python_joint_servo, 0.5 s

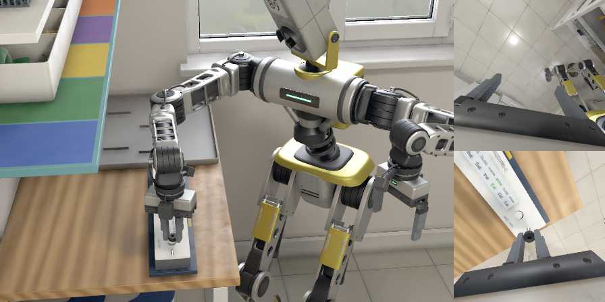R joints 89 11 -84 53 86 -94 -158, 572 -78 101, 0 0 -100, -34 94 0, 21. L joints 112 80 -92 111 -79 107 -172, 358 380 199, 0 0 -100, -42 -91 0, 110. Torso joints 362. Base. Camera 1553 739 1075, -72 -48 -51, -56 83 -1
right.servo_j([1.549, 0.185, -1.463, 0.929, 1.493, -1.637, -2.753])
right.gripper.move(0.021)
left.servo_j([1.956, 1.396, -1.611, 1.939, -1.378, 1.861, -3.005])
left.gripper.move(0.110)
torso.move(0.362)
base.move(0.000, 0.000, 0.000)

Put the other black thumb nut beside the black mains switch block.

right.servo_j([1.519, 0.153, -1.472, 0.853, 1.474, -1.610, -2.797])
right.gripper.move(0.000)
